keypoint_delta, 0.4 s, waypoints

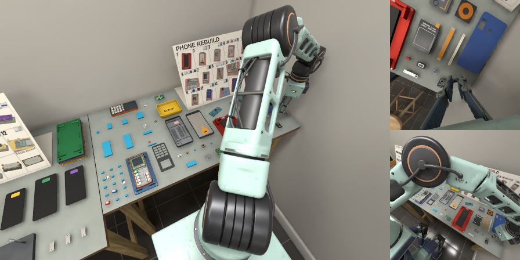R 397 608 593, 0 100 0, 37 0 93, 13. Base. Camera 660, 0 79 62, 100 0 0

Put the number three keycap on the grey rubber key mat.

R364476447498499505503500493 B500500500
